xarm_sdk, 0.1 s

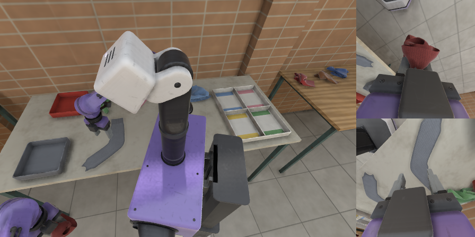R 437 -200 974, 0 0 -100, 100 -9 0, 60. L 445 193 941, 0 0 -100, 32 95 0, 29. Base. Camera 16 222 1667, 7 -65 -76, -99 -15 3
right.set_servo_cartesian([437.0, -199.6, 974.3, -179.8, -0.1, 84.9])
right.set_gripper_position(546)
left.set_servo_cartesian([445.0, 193.2, 941.4, -179.9, 0.1, 161.5])
left.set_gripper_position(263)
base.move(0.0, 0.0, 0.0)

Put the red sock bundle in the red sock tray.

right.set_servo_cartesian([436.8, -200.1, 974.3, -179.8, -0.2, 84.9])
left.set_servo_cartesian([445.0, 192.1, 941.3, -180.0, 0.1, 161.5])
left.set_gripper_position(290)
base.move(1.5, 0.1, 5.3)
